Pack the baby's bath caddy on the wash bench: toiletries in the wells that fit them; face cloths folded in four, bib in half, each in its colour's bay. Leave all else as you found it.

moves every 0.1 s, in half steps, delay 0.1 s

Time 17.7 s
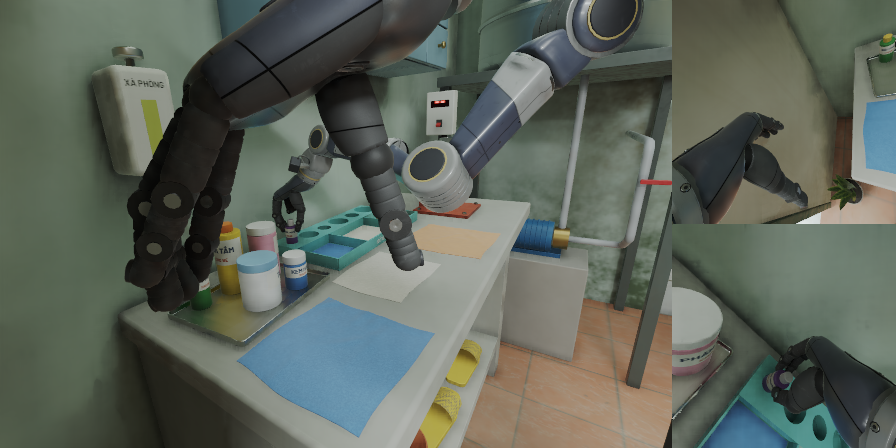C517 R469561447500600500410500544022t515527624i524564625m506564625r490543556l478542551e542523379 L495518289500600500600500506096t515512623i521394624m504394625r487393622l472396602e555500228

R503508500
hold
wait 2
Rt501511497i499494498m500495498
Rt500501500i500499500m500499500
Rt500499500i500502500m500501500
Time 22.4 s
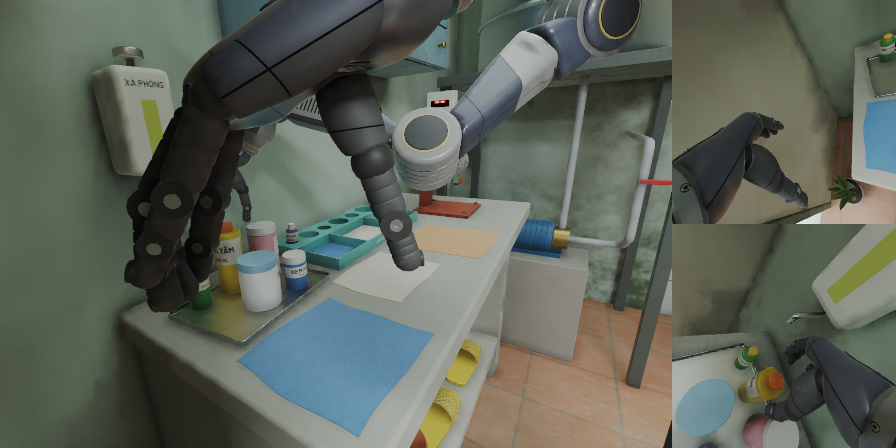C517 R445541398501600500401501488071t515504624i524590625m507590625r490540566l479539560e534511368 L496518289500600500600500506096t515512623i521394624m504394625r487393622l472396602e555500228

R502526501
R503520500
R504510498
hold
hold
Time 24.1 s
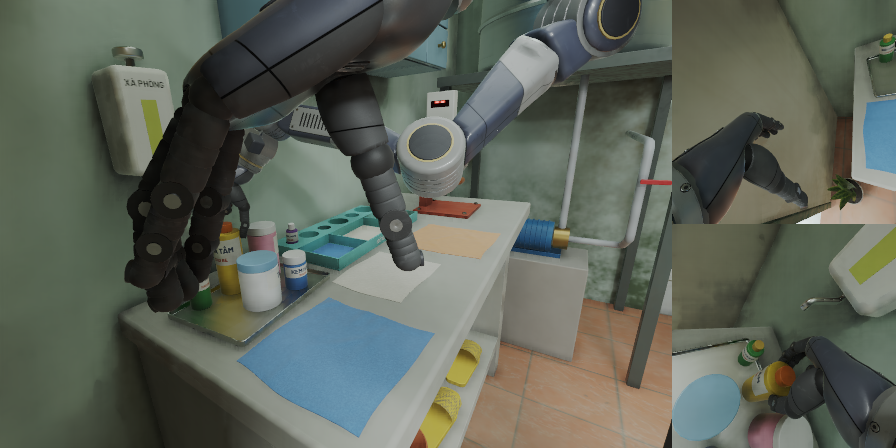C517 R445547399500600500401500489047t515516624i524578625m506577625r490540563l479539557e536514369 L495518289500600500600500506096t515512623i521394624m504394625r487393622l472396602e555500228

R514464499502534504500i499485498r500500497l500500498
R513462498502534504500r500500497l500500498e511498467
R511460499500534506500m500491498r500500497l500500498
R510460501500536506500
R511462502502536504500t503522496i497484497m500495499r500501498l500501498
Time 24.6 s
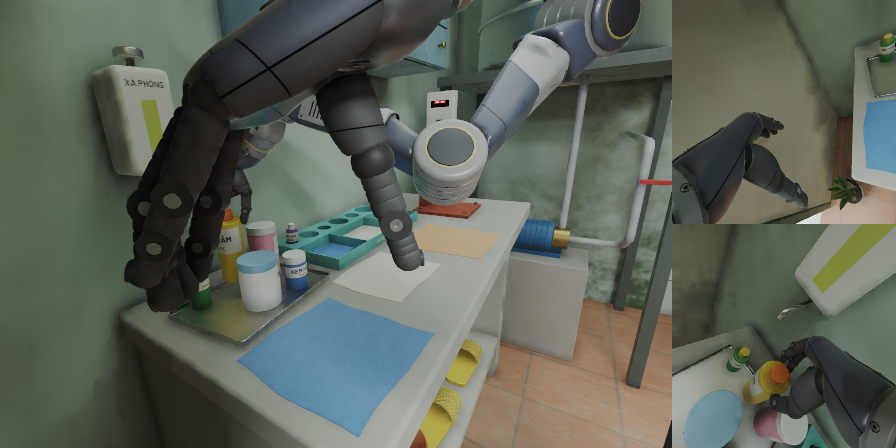C517 R448538398496600501402496520041t514518624i525578626m506570624r491540558l479539553e540515361 L496518289500600500600500506096t515512623i521394624m504394625r487393622l472396602e555500228

R511456499500536503500t504523495i497481496m500495499
R513440498500532500500
R515420492498524499500r499501499l500501499
R528414498497514495500
R552424511495506490500
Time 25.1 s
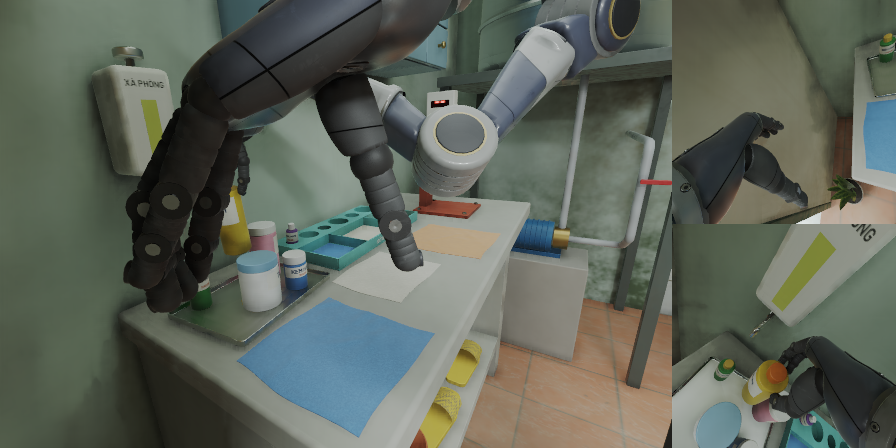C517 R451522398495600502412495547040t514519624i524578626m506570624r490541557l478541551e539511356 L495518289500600500600500506096t515512623i521394624m504394625r487393622l472396602e555500228

R570448529495502490500r500502499l500501500e491482495
R581478544e503504500
R583500557e511522509
R578510569t503522495i498480496m501496499e507524519
R566518579e501522530
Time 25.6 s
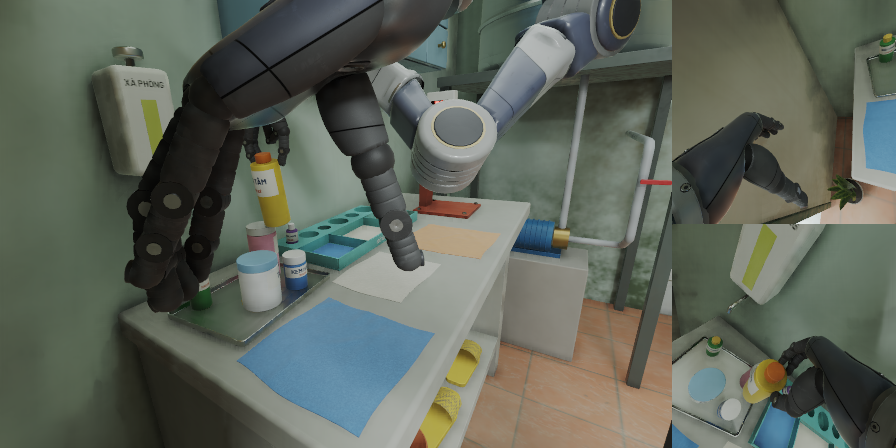C517 R471514408500600500413500549036t514521624i524577626m506567624r490543556l478542551e538509355 L496518289500600500600500506096t515512623i521394624m504394625r487393622l472396602e555500228

R550530586e495518539
R538538590e494516543
R538538587e496514544
R537536585e494510546
R530534590
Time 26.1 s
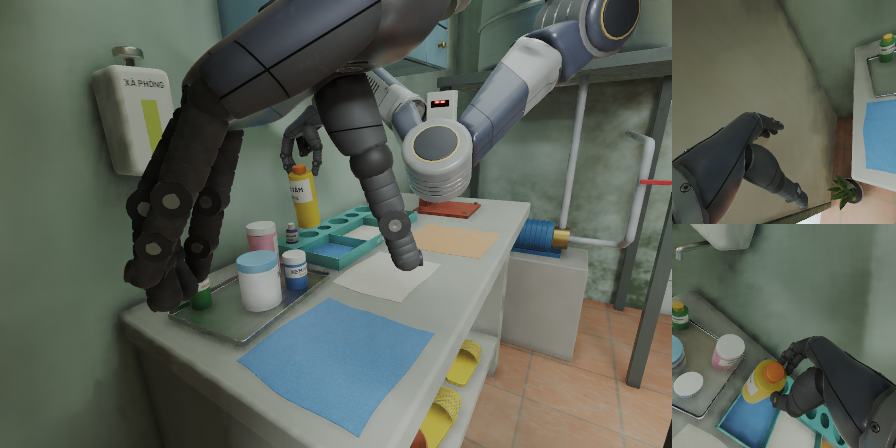C517 R483524432501600499413501549036t514521624i524576626m506567624r490543556l478542551e538515366 L495518289500600500600500506096t515512623i521394624m504394625r487393622l472396602e555500228

R512530593500502500500t505522495i497480496m500498500
R486524594500504500500
R471524584
R473530567503502503500
R483530544t503520495m500499500
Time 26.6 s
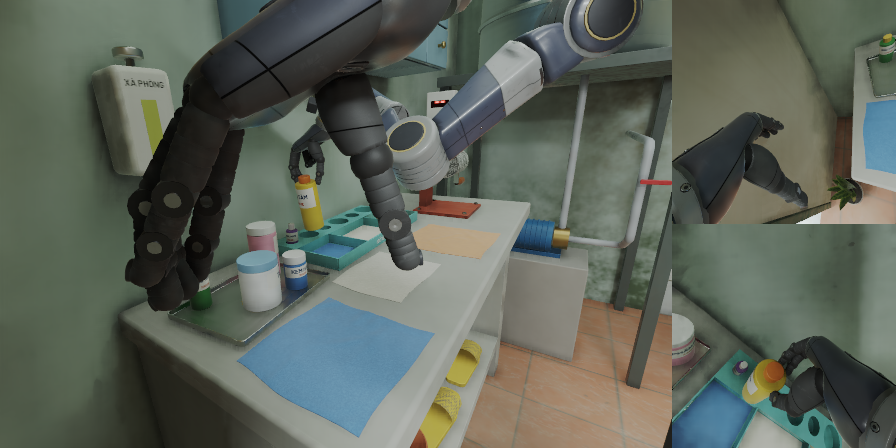C517 R481534459501600499414501550036t516521624i524577626m506567624r490543556l478542551e533513384 L495518290500600500600500506096t515512623i521394624m504394625r487393622l472396602e555500228

R494528516i498482496
R500518500t502519496i498481496
Rm500500501e498498493
Rt503518496
hold
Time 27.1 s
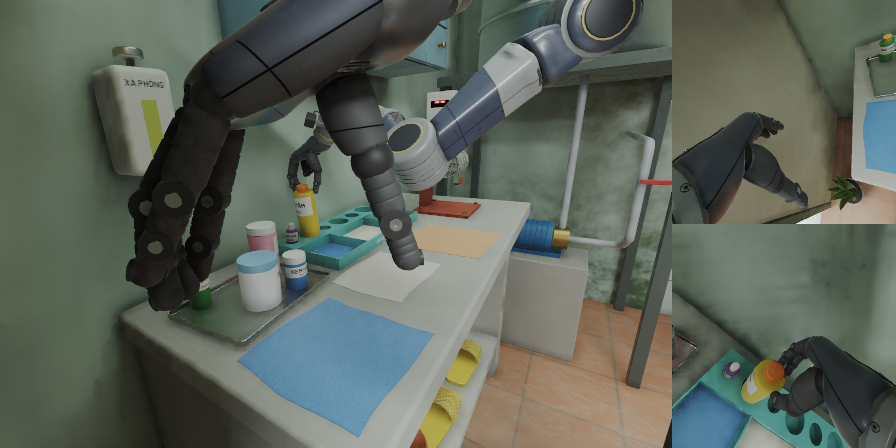C517 R480539461500600500414500551036t515521624i524577626m506567625r490543556l478542551e534513385 L495518289500600500600500506096t515512623i521394624m504394625r487393622l472396602e555500228

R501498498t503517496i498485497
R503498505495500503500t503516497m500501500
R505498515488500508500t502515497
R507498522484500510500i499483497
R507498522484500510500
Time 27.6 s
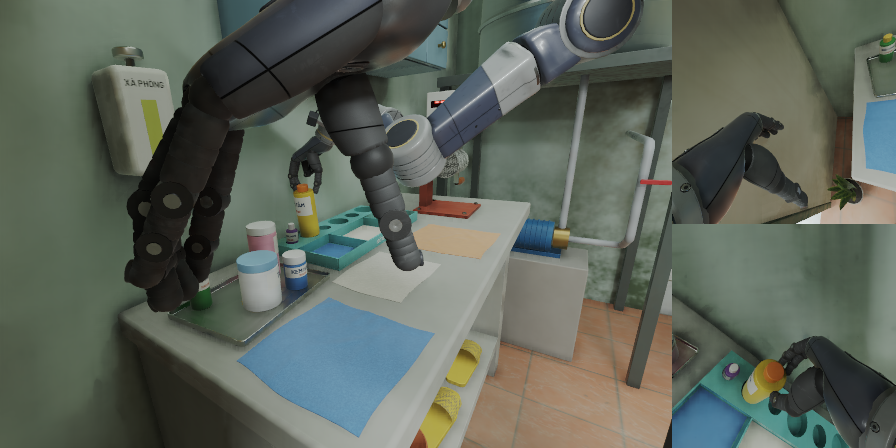C517 R480539464496600492414501551037t515521624i523577626m506568625r490543556l478542551e533511389 L495518289500600500600500506096t515512623i521394624m504394625r487393622l472396602e555500228

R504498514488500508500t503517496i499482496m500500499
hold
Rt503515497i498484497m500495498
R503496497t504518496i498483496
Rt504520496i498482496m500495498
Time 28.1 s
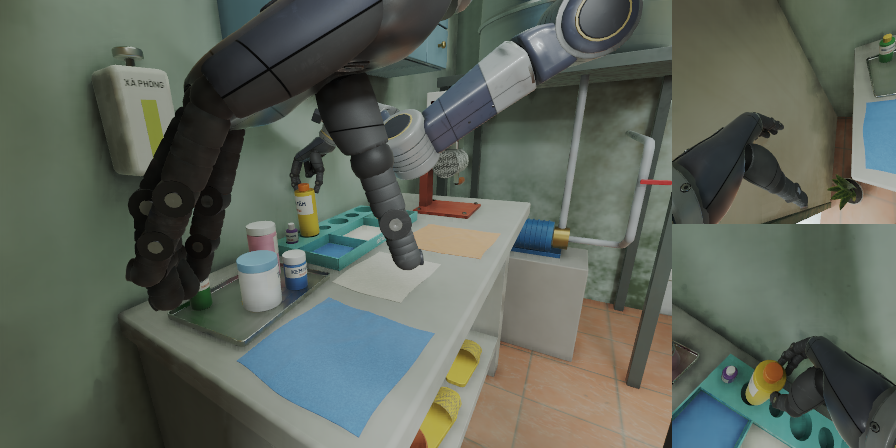C517 R480539465493599487414501550036t515520624i524576626m506567624r490543556l478542551e532510392 L495518290500600500600500506096t515512623i521394624m504394625r487393622l472396602e555500228

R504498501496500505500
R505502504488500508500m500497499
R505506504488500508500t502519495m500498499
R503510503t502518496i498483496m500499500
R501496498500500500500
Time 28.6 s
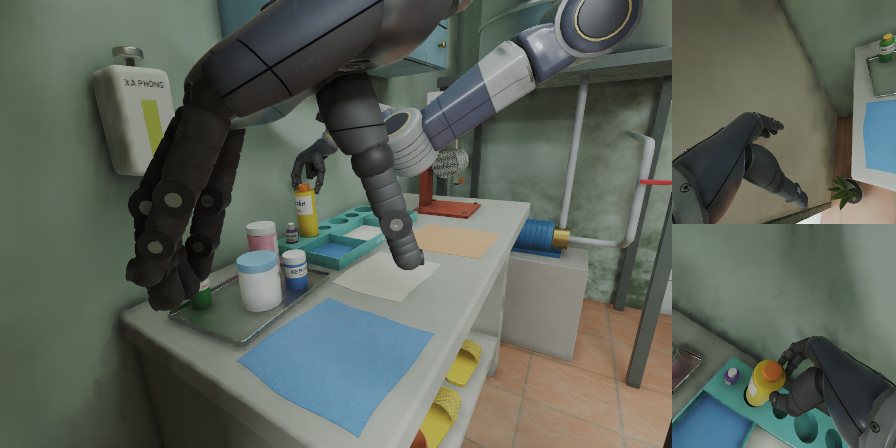C517 R480540466488597480414500550035t516521624i524576626m506565623r490543556l478542551e532509394 L496518289500600500600500506096t515512623i521394624m504394625r487393622l472396602e555500228

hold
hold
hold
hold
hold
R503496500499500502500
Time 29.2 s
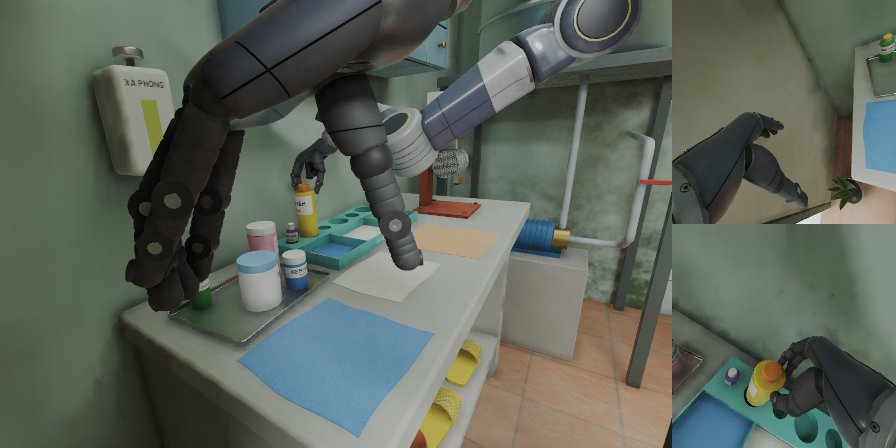C517 R480540466489597481414500550035t515521624i524576626m506565623r490543556l478542551e532509394 L495518290500600500600500506096t515512623i521394624m504394625r487393622l472396602e555500228

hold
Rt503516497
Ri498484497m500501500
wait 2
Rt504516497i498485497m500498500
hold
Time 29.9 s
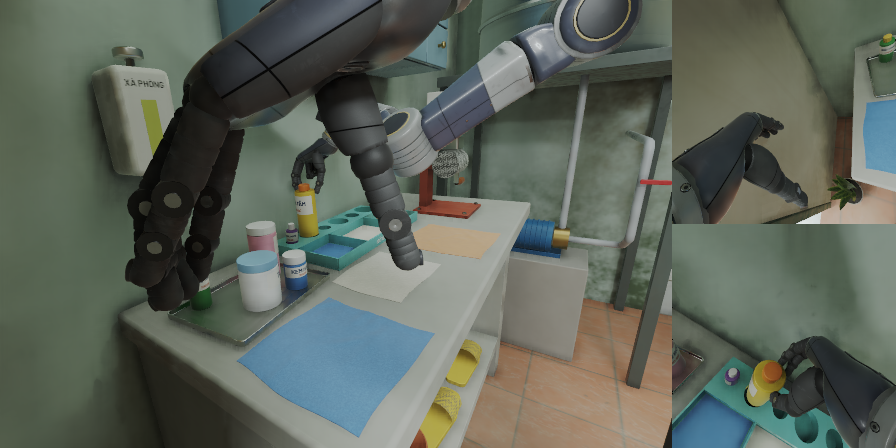C517 R480540466489597480414500550035t515520624i524576626m506565623r490543556l478542551e532509394 L495518290500600500600500506096t515512623i521394624m504394625r487393622l472396602e555500228

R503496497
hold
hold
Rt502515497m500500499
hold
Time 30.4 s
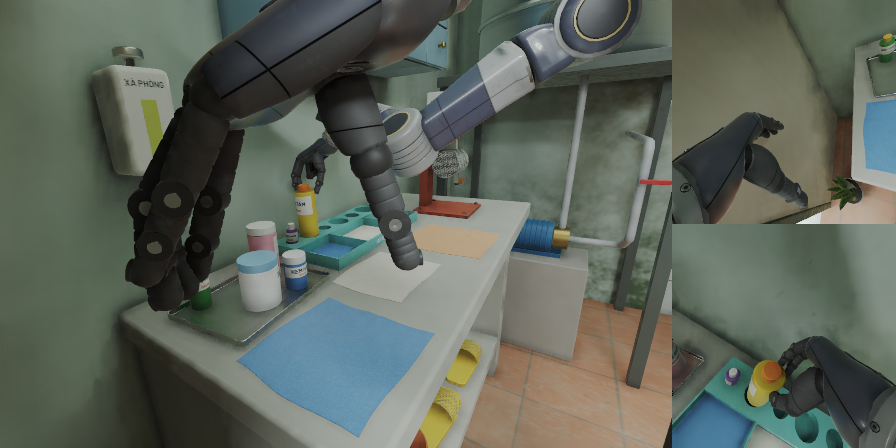C517 R480540466488597480414500550035t516520624i524576626m506565624r490543556l478542551e532509394 L495518290500600500600500506096t515512623i521394624m504394625r487393622l472396602e555500228

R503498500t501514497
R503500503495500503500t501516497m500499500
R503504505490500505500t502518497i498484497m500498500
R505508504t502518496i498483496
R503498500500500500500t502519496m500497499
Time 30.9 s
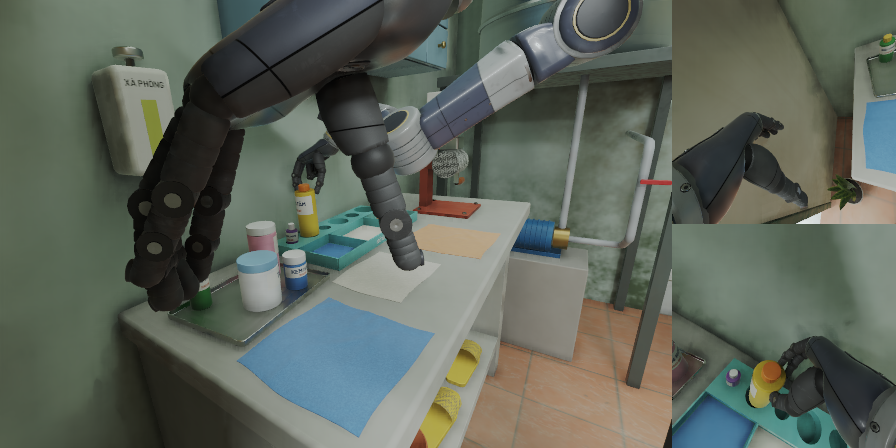C517 R481540466486596476414500550035t515520624i523575626m506565623r490543556l478542551e532509396 L496518289500600500600500506096t515512623i521394624m504394625r487393622l472396602e555500228

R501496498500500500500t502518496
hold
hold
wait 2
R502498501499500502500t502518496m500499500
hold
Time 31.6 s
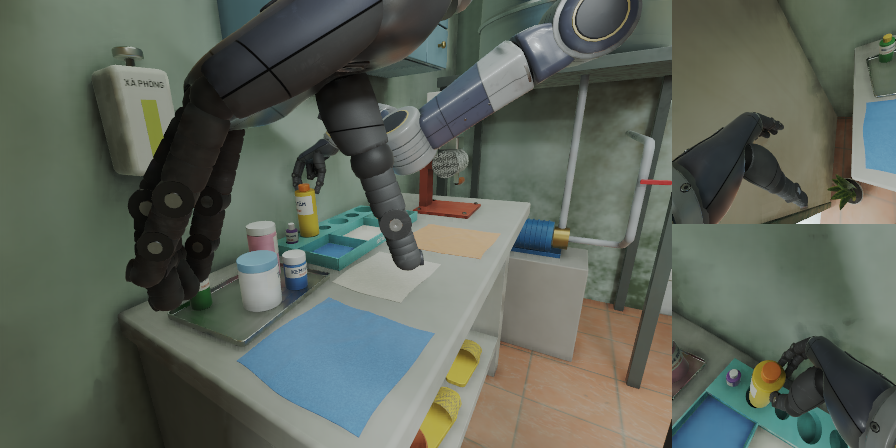C517 R481540466486596476414500550034t515520624i523575626m506564623r490543556l478542551e532509396 L495518290500600500600500506096t515512623i521394624m504394625r487393622l472396602e555500228

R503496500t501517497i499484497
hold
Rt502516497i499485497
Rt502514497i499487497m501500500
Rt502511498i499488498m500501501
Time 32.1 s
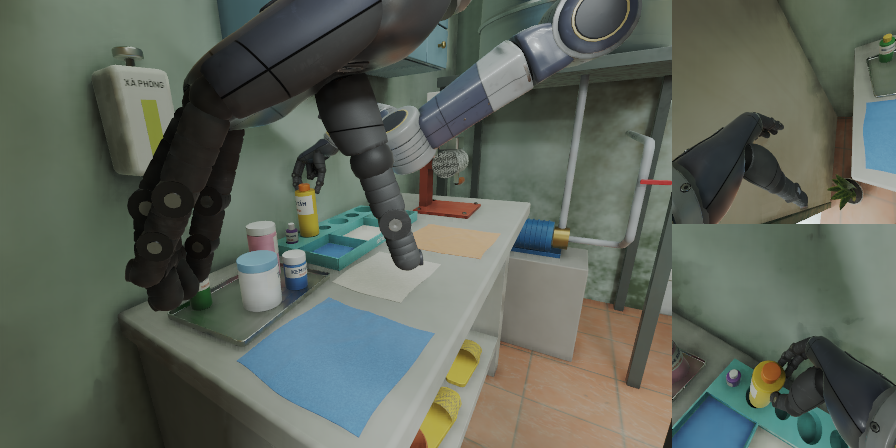C517 R481540466486596475414501550034t514520624i524575626m506564623r490543556l478542551e532508397 L495518290500600500600500506096t515512623i521394624m504394625r487393622l472396602e555500228

R500500497t502510498i499489498m500502501
R498500493
R498504493t502510499
R498508496t502512498i498488498m500499499
R500510497t502513498i498487498m500498499
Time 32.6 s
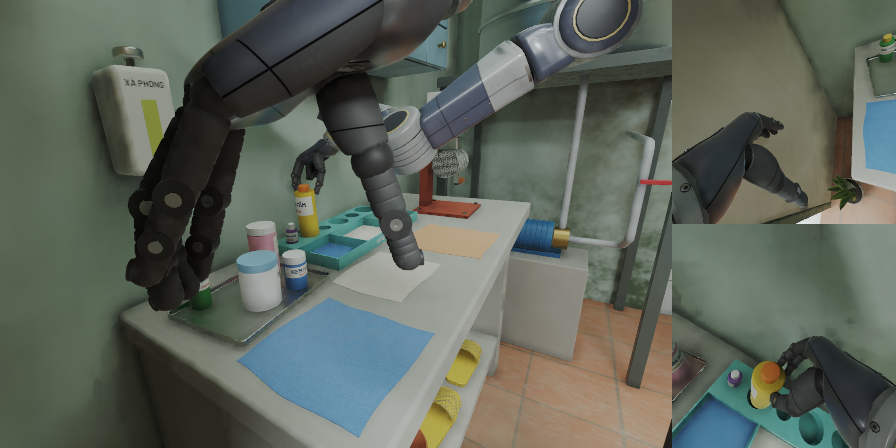C517 R480540466486596475414500550036t515520624i524575626m506566624r490543556l478542551e532509396 L496518289500600500600500506096t515512623i521394624m504394625r487393622l472396602e555500228

R503510497t501512498i500493499
R504510498t499494501i501506501m500505501r500498508l501498506
R503498500m500506502
R501492498
hold
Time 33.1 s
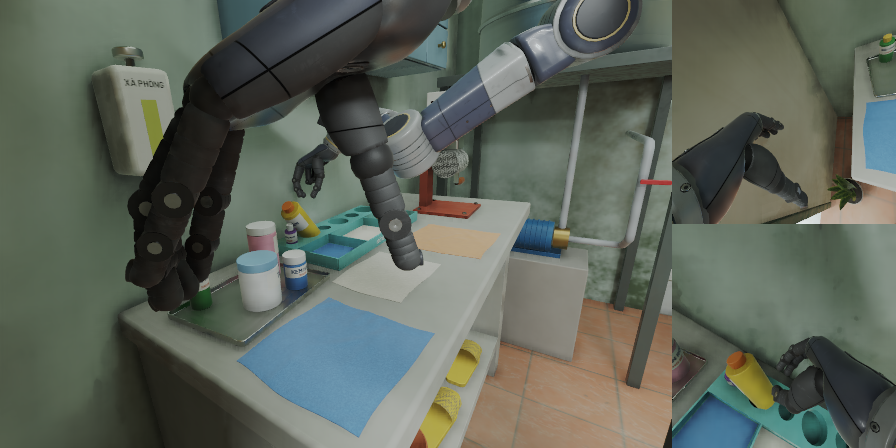C517 R480543465486596475414500550027t515527624i523569625m506569625r490541562l479540556e533510395 L495518290500600500600500506096t515512623i521394624m504394625r487393622l472396602e555500228

Rr500500502l500500502
Rr500500502
hold
R503500500r500499501l500499501
R503502500
R501504498
R501504498
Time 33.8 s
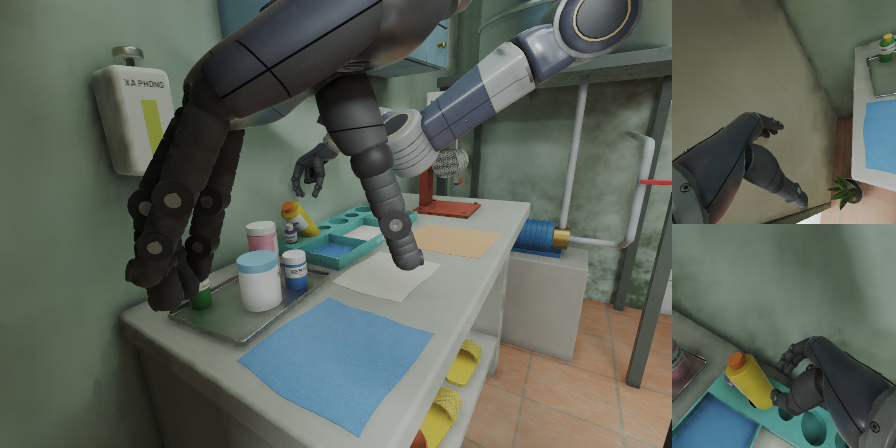C517 R480543465486596475414500550031t515524624i523570625m506570625r490540566l478539559e533510395 L495518289500600500600500506096t515512623i521394624m504394625r487393622l472396602e555500228

hold
R503502500
R503504500
R503504500
R501502498
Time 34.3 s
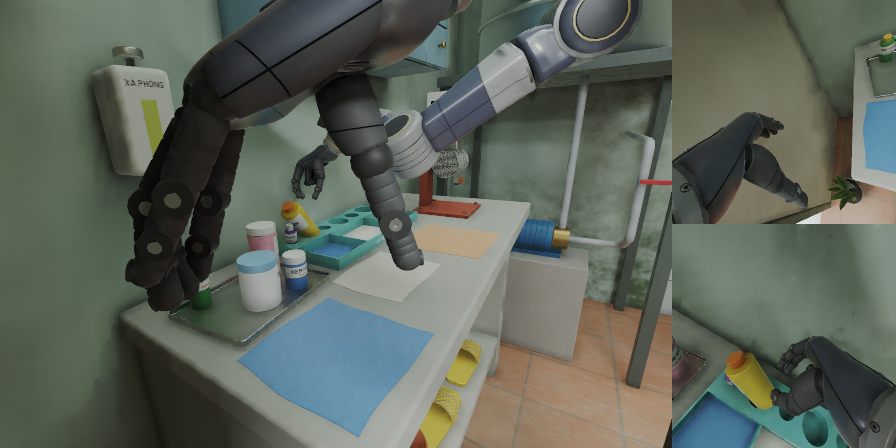C517 R480544465486596475414500550031t515524624i523570625m506570625r490540566l478539559e533510395 L495518289500600500600500506096t515512623i521394624m504394625r487393622l472396602e555500228

R501502498
R501502498
R503504500
R503504500
R503502500
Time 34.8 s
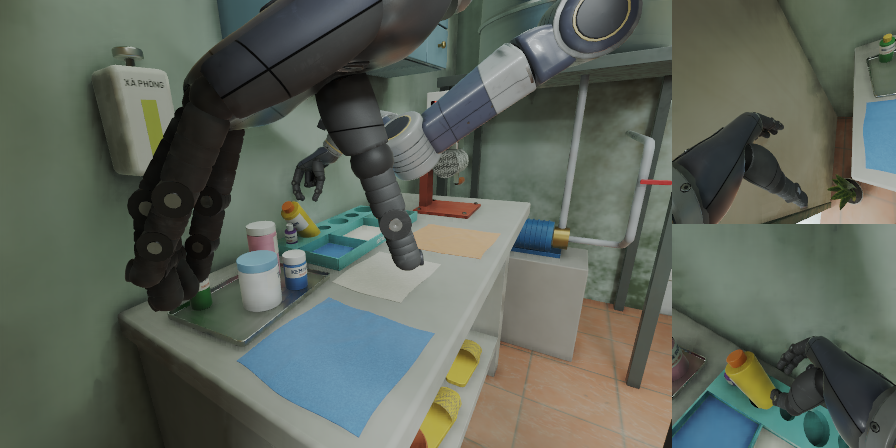C517 R480545465486596475414500550031t515524624i523570625m506570625r490540566l478539559e533511395 L495518289500600500600500506096t515512623i521394624m504394625r487393622l472396602e555500228

R501502498
R501502498
R501502498
R501504498
R501504498
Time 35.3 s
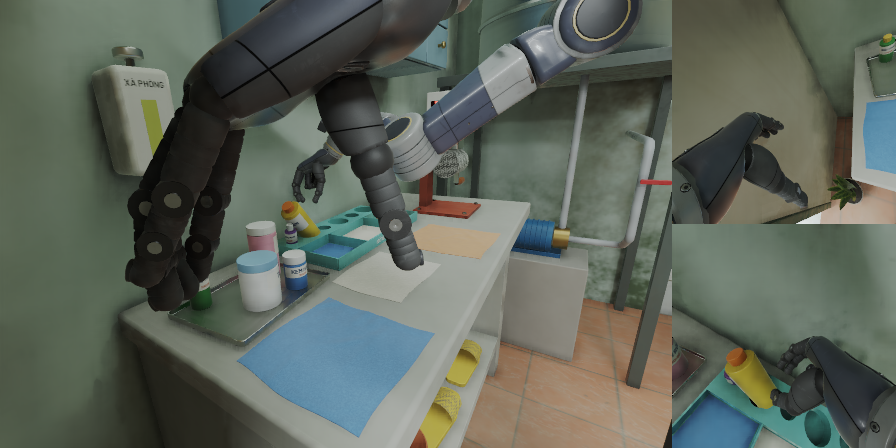C517 R480546465486596475414500550031t515524624i523570625m506570625r490540566l478539559e534511395 L495518289500600500600500506096t515512623i521394624m504394625r487393622l472396602e555500228

R503502500
R503502500
R503504500
R501504498
R501502498
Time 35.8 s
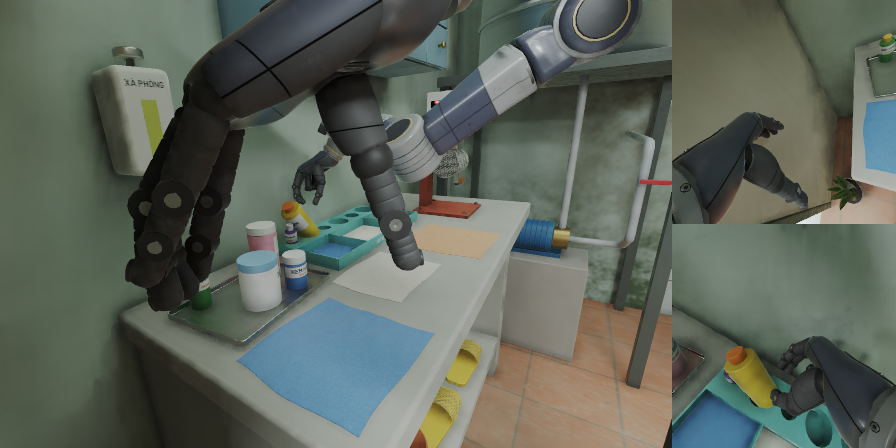C517 R480548465486596475414500550031t515524624i523570625m506570625r490540566l478539559e534512395 L495518289500600500600500506096t515512623i521394624m504394625r487393622l472396602e555500228

R501502498
R503504500
R503504500
R503502500
R501502498
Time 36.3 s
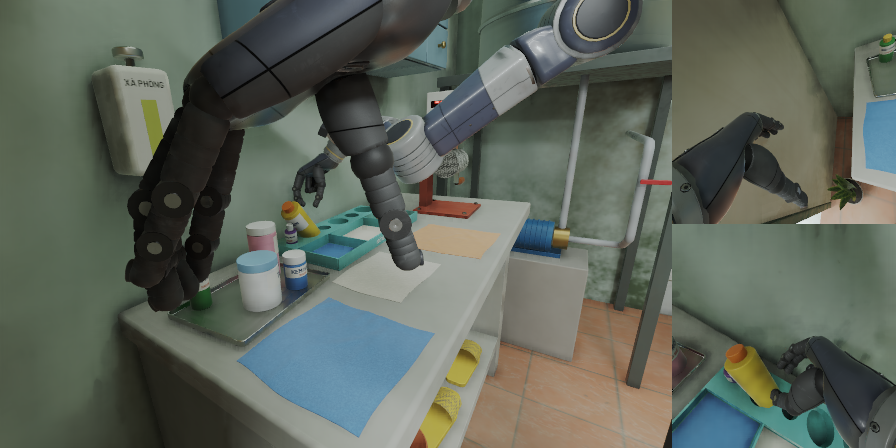C517 R480549465486596475414500550031t515524624i523570625m506570625r490540566l478539559e534512395 L495518289500600500600500506096t515512623i521394624m504394625r487393622l472396602e555500228

R501502498
R501502498
R503502500
R503504500
R503504500
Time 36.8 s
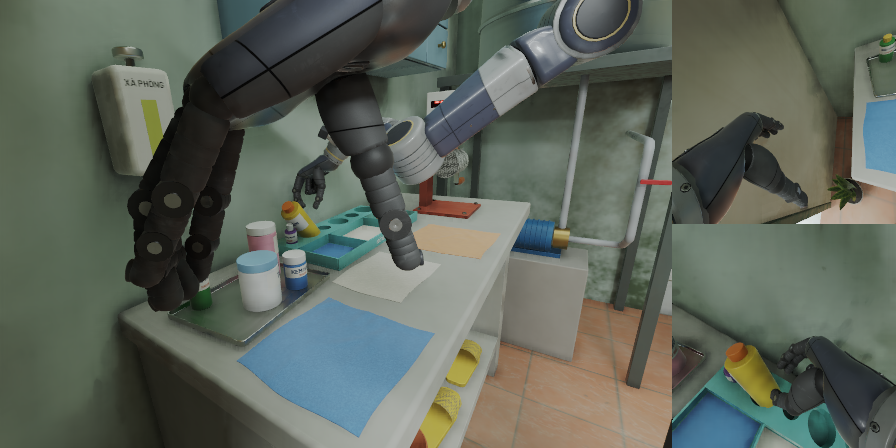C517 R480550465486596475414500550031t515524624i523570625m506570625r490540566l478539559e535513395 L495518289500600500600500506096t515512623i521394624m504394625r487393622l472396602e555500228

R501502498
R501502498
R501504498
R503504500
R503502500
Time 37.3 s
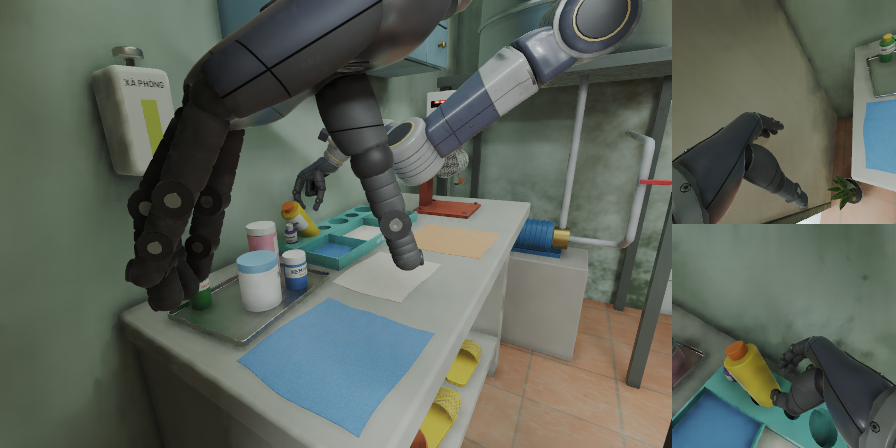C517 R480552465486596475414500550031t515524624i523570625m506570625r490540566l478539559e535514395 L495518289500600500600500506096t515512623i521394624m504394625r487393622l472396602e555500228

R501502498
R501504498
R501504498
R503504500
R503502500
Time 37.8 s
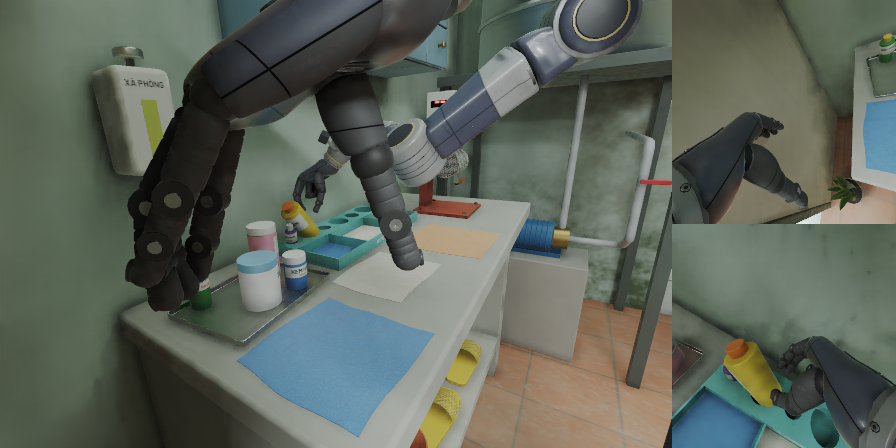C517 R480553465486596475414500550031t515524624i523570625m506570625r490540566l478539559e535514395 L495518289500600500600500506096t515512623i521394624m504394625r487393622l472396602e555500228

R503502500
R501502498
R501504498
R501504498
R503502500
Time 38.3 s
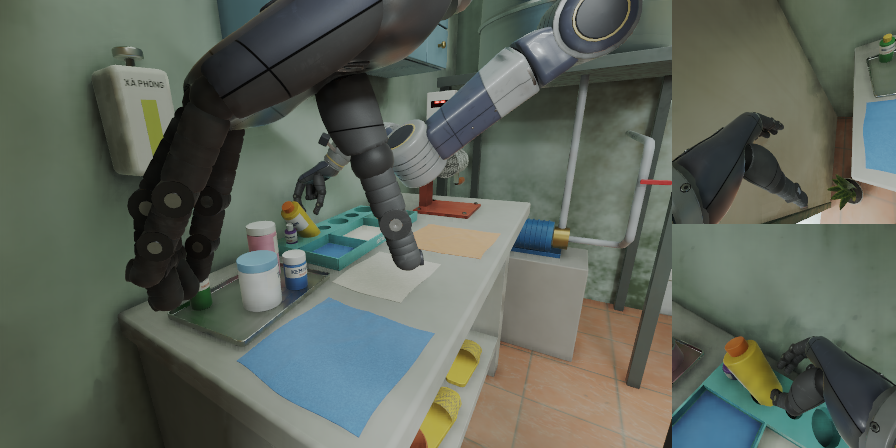C517 R480555465486596475414500550031t515524624i523570625m506570625r490540566l478539559e536515395 L495518289500600500600500506096t515512623i521394624m504394625r487393622l472396602e555500228

R503502500
R501502498
R501502498
R501502498
R503504500
